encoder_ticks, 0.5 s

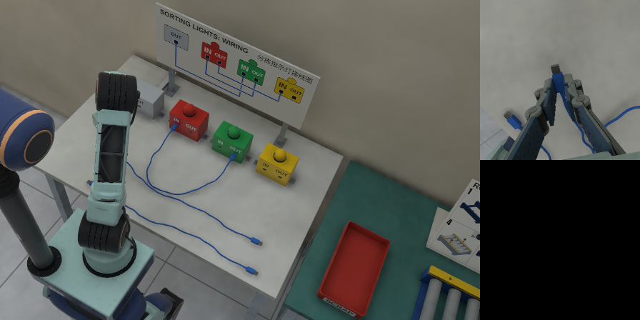R joints -18 31 20 116 -14 30 -20, 401 272 82, 4 10 -99, 92 -40 0, 14. Torso joints 378. Base. Camera -347 -420 1468, 55 16 -82, 45 -88 13
1847,2401,2275,3365,1889,2391,1816,14,378,0,0,2048

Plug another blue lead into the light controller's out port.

1792,2426,2206,3299,1922,2414,1973,0,378,0,0,2048
